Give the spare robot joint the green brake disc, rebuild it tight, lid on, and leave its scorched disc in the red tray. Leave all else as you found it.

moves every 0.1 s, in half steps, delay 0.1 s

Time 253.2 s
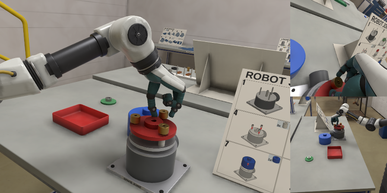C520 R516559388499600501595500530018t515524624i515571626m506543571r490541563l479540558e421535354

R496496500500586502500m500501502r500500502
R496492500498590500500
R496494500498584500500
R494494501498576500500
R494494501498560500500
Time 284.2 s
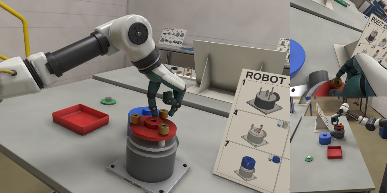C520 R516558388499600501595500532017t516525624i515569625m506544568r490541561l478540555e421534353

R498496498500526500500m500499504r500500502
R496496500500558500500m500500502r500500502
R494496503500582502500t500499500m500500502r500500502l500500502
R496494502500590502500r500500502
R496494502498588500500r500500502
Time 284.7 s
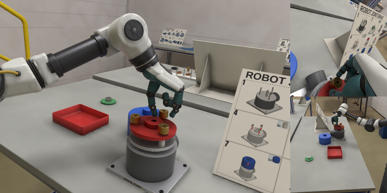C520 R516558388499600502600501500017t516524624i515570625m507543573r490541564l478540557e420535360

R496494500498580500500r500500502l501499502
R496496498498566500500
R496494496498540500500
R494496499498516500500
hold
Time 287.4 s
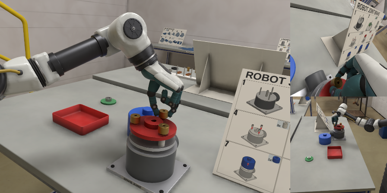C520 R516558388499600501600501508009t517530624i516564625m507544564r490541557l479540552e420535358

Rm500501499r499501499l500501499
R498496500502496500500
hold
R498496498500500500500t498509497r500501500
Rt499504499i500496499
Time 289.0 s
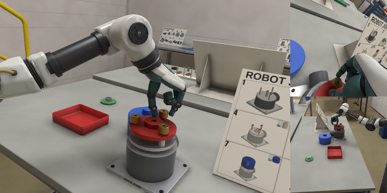C520 R516558388499600501595500531018t516524624i515570625m507544570r490541561l478540556e421534354

R496496500500580502500m500500502r500500502
R496496502498590502500r500500502
R496496500498586500500r500500502l500500501
R494496501498578500500r500500502l500500501
R496496498498570500500
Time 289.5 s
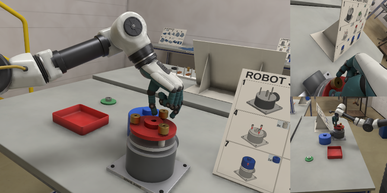C520 R517558388499600502596502471019t515523624i516570625m506544574r490541565l479539559e419532367

R496494498498546500500
hold
hold
R496496498500500500500
hold
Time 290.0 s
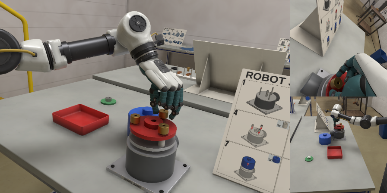C520 R517558388499600502581502442019t515523624i516570625m506544574r490541566l479539559e420523376

R494496501
R494496501
Rt500505500i500496500
hold
hold
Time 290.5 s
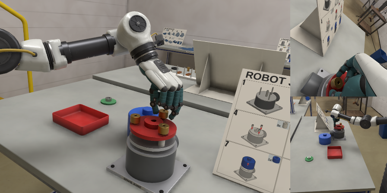C520 R517558388499600502581502442018t515524624i516569625m506544574r490541566l479539559e420523376

Rt499500500
Rt500504499i500497499
Rt500508498i500493498m500500497r500500497l500501498
Rt501511497i501490497l501500497
Ri501491498m500500497r500500497l501500497
Rm500500497r500500497l501500498
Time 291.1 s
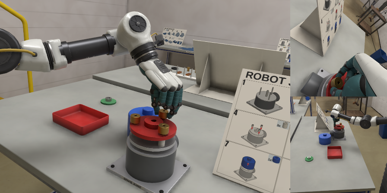C520 R517558388499600502581502442010t515529624i516564624m506544571r490541563l479539557e420523376

Rm500500497l500500498
Rm500500497r500500497l500500498
Rm500500497r500500497l500500498
R496496498500488500500
R496496498500462500500m500500497r500501497l500501498
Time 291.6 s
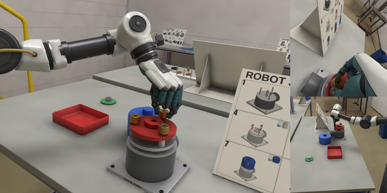C520 R517558388499600502581502442010t515529624i516564625m506544567r490540559l479539554e420523376

R496496496500438498500
R496496496502422498500t500510498i501491498m500500497
R496496498502414498500m500501498r500501499l500501499
R496496498502410500500
R496496498500412500500
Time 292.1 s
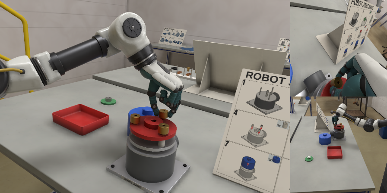C520 R516558388499600501600501497009t517530624i515564625m506545563r490542557l479541552e419534363

R498496498502438500500t498510497r499501499l500501499
hold
hold
hold
R498498498500500498500t499505499i501495499
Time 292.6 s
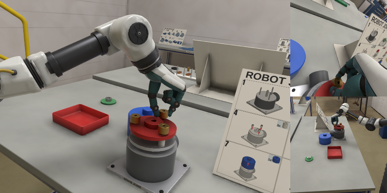C520 R516558388499600501595501531009t517530624i515564625m506545563r490543556l478542551e421534354

Rt500501500i500499500
Rt500498500i500502500
Rt500496500i500504500
Ri500504500
hold
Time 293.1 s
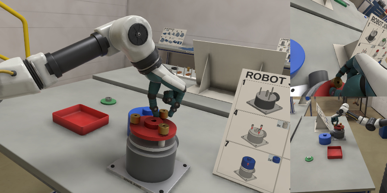C520 R516559388499600501595500531014t517527624i515566625m506545563r490543556l478542551e421534353

Rt500498500i500502500m500499505r500499502l500499501
Rt499498500m500498507r500498506l501498505
Ri500501500m500498508r500499505l500498504
Rt499499500m500500503r500499503l501498504
R496496500500516502500m500500502r500500502l501498503
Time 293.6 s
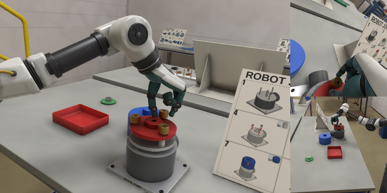C520 R516558388499600501595500531017t516524624i515570625m506543570r490541561l478540555e421534353

R496494500500548502500m500500502r500500502l501499503
R496494500500576502500m500500502r500500502
R496494500498590500500m500500502r500500502
R496496500498590500500m500501502r500500502l500500501
R494496501498580500500r500500502
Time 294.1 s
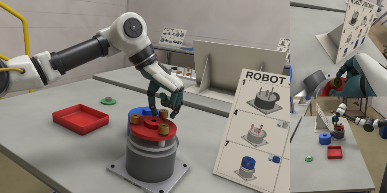C520 R517558388499600502598502480017t516524624i515570625m506543572r490541564l479538558e420534363

R496496498498572500500l500501501
R496494498498550500500
hold
hold
hold
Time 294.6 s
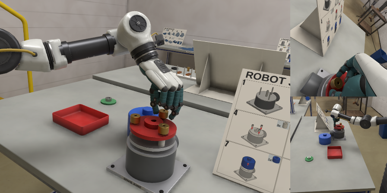C520 R517558388499600502581502442018t516524624i515570625m506544574r490541565l479539559e420523376

Rt500505500i500496500
hold
Ri500496500
Rt500501500i500499500
Rt500505499i500495499m500500499r500500499l500500499
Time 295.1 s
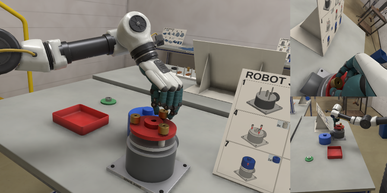C520 R517558388499600502581502442012t515528624i515566625m506544574r490541565l479539559e420523376

Rt500509498i501492498m500500497r500500497l500500497
Rl501500497
Rt501510498i501492498m500500497r500500497
Ri501492498m500500497r500500497l501501498
Rm500500497l500500498
Rt501510497i501491498m500500497r500500497l500500498
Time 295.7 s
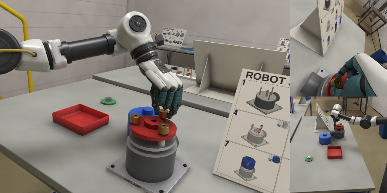C520 R517558388499600502581502442010t515529624i516564625m507544569r490541561l479540555e420523376

Rm500500497l500500498
R496496498500490500500t501511497m500500497r500501497l500501498
R496496498500466498500m500500497l500501498
R496496498502440498500i501491497m500500497r500501498
R496494496502424498500
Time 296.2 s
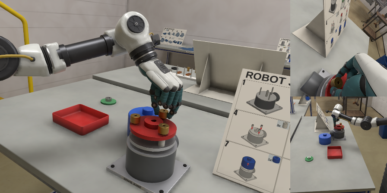C520 R517558388499600501589501454009t516530624i515563625m507544565r490541558l479541552e419526373

R496494498502414500500m500501499r500501499l500501499
R496494498500410498500
R496494498500410498500
R496494498502436498500
hold
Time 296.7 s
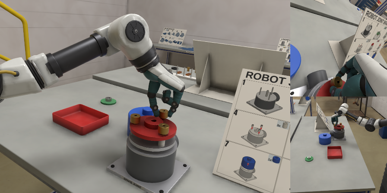C520 R516558388499600500597501525009t517530624i515564625m507545563r490542557l478542551e420535356

hold
Rt498509497i502490497r500501499
hold
Rt498506499i501494499
Rt500501500i500499500r500499500
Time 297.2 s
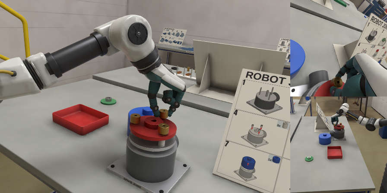C520 R516558388499600501595500531009t516530624i516564625m507545563r490543556l478542551e421535353

Rt501498500i500502500
Rt501496500i500504500
Ri500504500
Rt500497500r500500501
Rt499497500m500499505r500500503l500499501
Rm500500506r500499504l500498505
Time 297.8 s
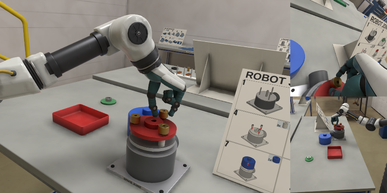C520 R516558388499600502595500531016t517526624i515569625m507545563r490542557l478542551e421534353

Rt498498500m500500506r500498507l500499504
R496496500i500501500m499500506r500499505l500499503
R496496500500512500500m499499504r500500504l501498503
R496496502500544502500m500499504r500500502
R496496502500574502500m500500502r500500502l501499503
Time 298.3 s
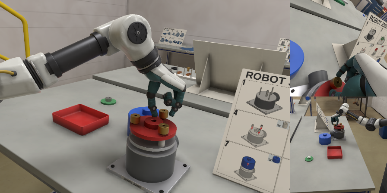C520 R516558388499600502597500525019t515524624i515570625m506543572r490541564l479539557e421535354

R496496502498588500500
R496496500498588500500
R496494500498582500500l500501501
R496494498498574500500
R496494498498552500500
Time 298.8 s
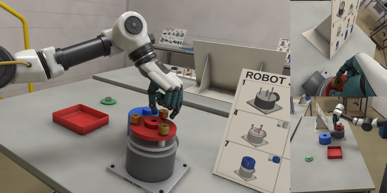C520 R517558388499600502590502457019t515523624i515570625m506543574r490540566l479539559e419530369

R494494499498526500500
hold
hold
R496496498
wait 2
Rt500504500i500495500
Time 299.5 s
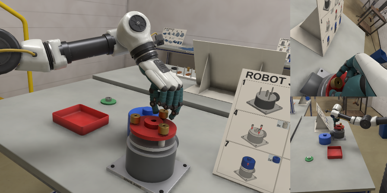C520 R517558388499600501581502442019t515523624i515570625m506543574r490540566l479539559e420523376

hold
Rt500504500i500495500
Rt500501500i500499500
Rt500504499i500495499
Rt500508498i501491497m500500497r500500497l500500498
Rt500511498i501488497
Rm500500497l501500497
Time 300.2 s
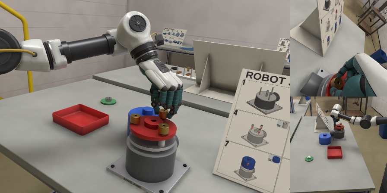C520 R517558388499600501581502442010t515529624i516564625m506544572r490540564l479539558e420523376

Rt501510498m500500497r500500497
Rm500500497l501501497
R496496498500492500500m500500497r500500497
R494496499500466500500m500500497r500500497l500500498
R494496499502440498500m500500497l500500498
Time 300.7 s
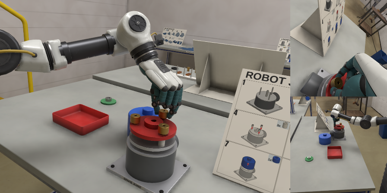C520 R517558388499600501584502445009t515529624i515563625m506544568r490540560l479540555e420523376

R496496496502422498500m500500497r500501497l500500498
R498496498502414500500t499508497i501491497m500500497
R498496498500410500500t499507498m500501498l500501499
R496496500502410498500t498508498m500501498r499501499l500501499
R496494498502436498500t499509498i502491498
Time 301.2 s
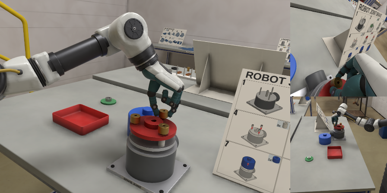C520 R516558388499600501599501511009t517530624i515563625m506544563r491541557l479540552e420534360

R496494498502470498500i502490497r499501499l500501499
Rt499510497i502489497r500501499
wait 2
Rt499506499i501493499
Rt500501500i500499500
Rt500498500i500502500
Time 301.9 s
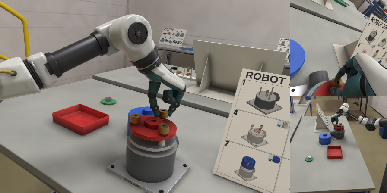C520 R516558388500600501595500531010t516529624i515564626m506545563r490543556l478542551e421534353

Rt500496500i500504500
Rt500496500i500504500
Rm500500501r500500501l500500501
Rt500498500m500499505r500499502l500499501
Ri500501500m500498507r500498506l500498505
Rt499499500i500501500m500498508r500499504l500499503
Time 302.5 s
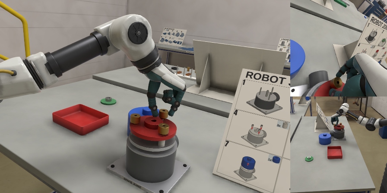C520 R516558388499600501595500531017t516525624i515569626m506544564r490542557l478541552e421534353

Rm500500506r500499503l500499503
R496496500500512500500m500501504r500500502l501498503
R498496500500546502500m500500502
R496498500500576502500m500500502r500500502l501499502
R496496500500588502500r500500502l500500501
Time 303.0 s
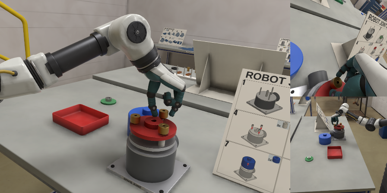C520 R516558388499600502598501520018t515524624i515570626m507543573r490541562l479538557e421535356

R496496500498588500500r500500502l500501501
R496494500498582500500r500500502
R496496500498574500500r500500502l500501501
R496496498498552500500
Rl500500501
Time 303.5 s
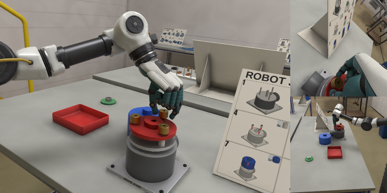C520 R517558388499600502587502451017t515524624i515570626m507543574r490540565l479539559e419527373

hold
hold
Rt500505500i500494500
hold
hold
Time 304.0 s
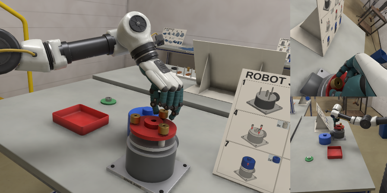C520 R517558388499600502581502442016t515525624i515569626m507543574r490540566l479539560e420523376

Ri500497499
Rt501506499i501494498m500501498r500500498l500501498
Rt501510497i501490497m500500497r500500497l501500497
Rt501510497i501490497m500500497l501501497
Rt501511497i501490497m500500497r500500497l501501497
R496494498500492500500m500500497r500500497
R496494498500466500500m500500497l500500498
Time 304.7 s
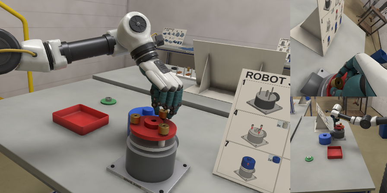C520 R517558388499600502581502442010t515529624i515563625m507543571r490541563l479540556e420523376

R496496498500440498500m500500497r500500497l500500498
R496496496502422498500m500500497l500500498
R496496498502414498500
R496496498502410498500t499510497m500500497r500501497l500501498
R496496498502410498500
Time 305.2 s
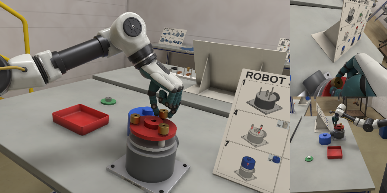C520 R516558388499600501599501488009t517529624i515563625m507544566r490540559l479540553e419534363

R496494498502436500500
R496494498500470500500i502490497m500501498r499501499l500501499
hold
hold
R496496500502500500500t498508498i501491498r500501499
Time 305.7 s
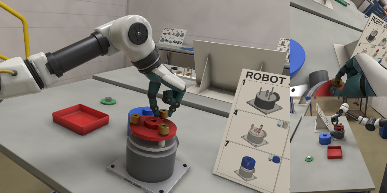C520 R516558388499600501595501531009t517530624i516563625m507545563r490542556l478542551e421534354

Rt499503499i500496499
Rt500499500i500501500r500499500
Rt500497500i500503500r500499501
Rt501496500i501504500
Ri500503500
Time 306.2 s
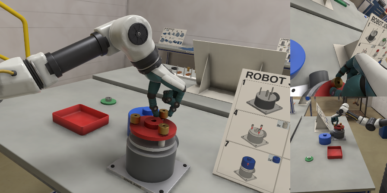C520 R516558388499600502595500531013t516528624i515566625m507545563r490541556l478542551e421534353

Rt500498500i500502500m500499504r500500502l500499501
Rt499499500i499502500m500499506r500499504l500499503
Rt499499500r500499503l500499503
Rm499500506r500499506l501498506
R496494498500502500500m499500502
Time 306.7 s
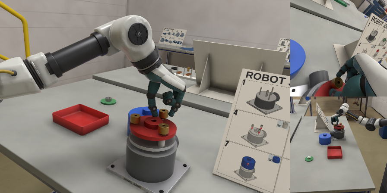C520 R516558389499600502595500531017t516525624i515570625m507544568r490540560l478541554e421534353

R496496498500528500500m500500502r500500504l500500503
R498496498500562500500m500500502r500500502l500500502
R496496500498584502500t499499500r500500502
R496494502498590502500m500500502
R496494502498584500500m500500502l500500501
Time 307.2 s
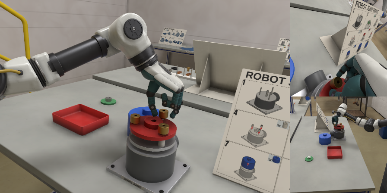C520 R516558388498600502599502489018t515524624i515570625m506543572r490540566l479539559e420535360

R496496500498576500500
R496496498498564500500
R496496498498540500500
hold
hold
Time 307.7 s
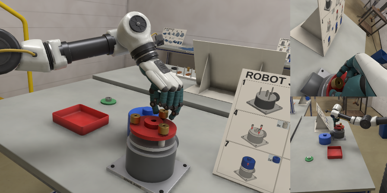C520 R517558388499600502581502442018t515524624i515570625m506543574r490540566l479539560e420523376

hold
Rt500503500i500496500
hold
Ri500496500
Rt500503501i500496500
hold
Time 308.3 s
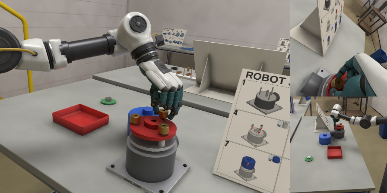C520 R517558388499600502581502442014t515526624i515567625m506543574r490540566l478539560e420522376

Rt500501500i500499500
Rt500503499i501495499r500500499
Rt500508498i501491498m500500498r500500497l500500498
Rt501510497i502489497m500500497l501500497
Rt501510497m500500497r500500497
Rt501511497i502489497m500500497r500500497l501501497
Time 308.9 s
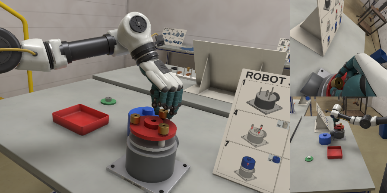C520 R517558388499600502581502442010t515529624i516563625m507543571r490540563l479539557e420522376

Ri501489497m500500497r500500497
R496494498500494500500m500500497r500500497l500500498
R496494498500470498500m500500497r500500497l500500498
R494496497502444498500
R494496497502426498500m500500497r500501498l500501498
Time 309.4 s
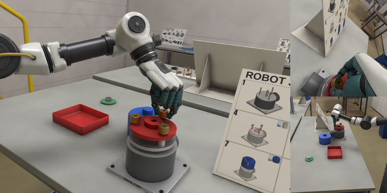C520 R517558388499600501588501452009t516529624i515563625m507543567r490540559l479540554e419525374

R494496499502416500500
R494494499500410500500
R494494499500408500500m500501498r500501499l500501498
R496494498502430498500
R496494498502464498500t498509498r499501499
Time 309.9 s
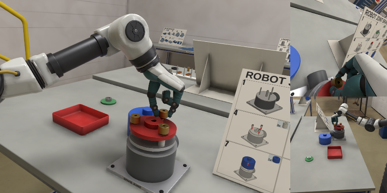C520 R516558388499600500597501523009t517530624i515563625m507544564r490541557l478541552e420535357

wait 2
Rt498505499i501492498m500501500r500501499
Rt500503499i501496499
Rt501500500i500501500m500499500r500499500
Rt500498500i500502500m500499500r500499501
Rt500496500i500504500
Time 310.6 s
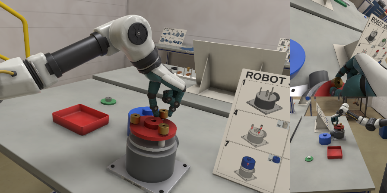C520 R516558388499600501595500531011t517529624i515565626m507544563r490542556l478542551e421535353

Rt500495500i500504500
Rt500497500i500504500m500500501l500500501
Rt500499500m500499505r500500503l500499501
Rt499499500m500499507r500499504l501498505
Rm499500508l501497505
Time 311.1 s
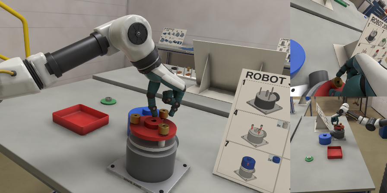C520 R516558388499600501595500531017t516524624i515570626m507543566r490541558l478541552e421535353

Rm499501506r500499506l501499505
R496496500500522502500m500500502l500500504
R496496500500556502500m500500502r500500504
R496496500500580502500m500500502l500500502
R496496500498590500500
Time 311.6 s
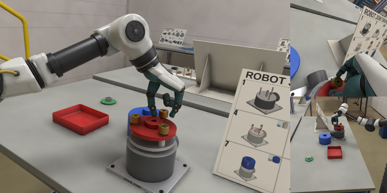C520 R516558388499600502600501508018t516524624i515570626m506543573r490540565l479539559e420535357

R496496500498588500500
R494494501498578500500
R496494498498568500500
R496494498498544500500
hold
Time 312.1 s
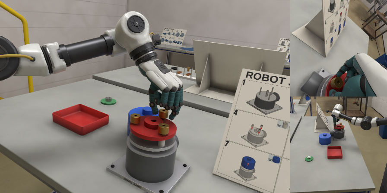C520 R517558388499600502583502445018t516524624i515570626m506543574r490540566l479539559e419526374

hold
hold
Rt500504500i500494500
hold
Rt499504500i500494500
Rt499500500i500498499
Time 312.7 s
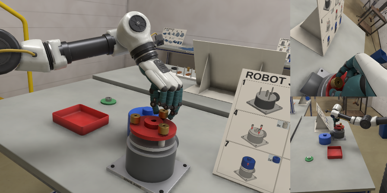C520 R517558388499600501581502442014t516526624i515566626m506543574r490540566l479539559e420523376

Rt500503499i501494498m500500499r500500499
Rt501507498i501491497m500500497r500500497l500500497
Rt500504499i500495499
Rm500500497r500500497
Rt500502500m500500497r500500497l501501498
Ri501495499m500500497l501501498
